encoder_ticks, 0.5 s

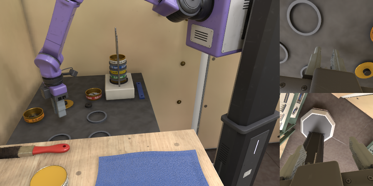R joints 154 31 56 136 -23 -74 77, 290 -80 1127, 0 0 -100, 34 -94 0, 94. L joints 156 58 -52 93 -12 -32 59, 236 660 863, -1 1 -100, 97 24 -1, 24. Torso joints 826. Base. Camera -528 729 1339, 76 -42 -49, -48 -88 -1
3805,2400,2685,3596,1783,1210,2923,94,3821,2711,1452,3101,1910,1684,2720,24,826,0,0,2048

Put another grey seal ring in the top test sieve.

3805,2400,2684,3596,1782,1209,2923,94,3773,2784,1416,2979,2070,1644,2593,24,826,0,0,2048
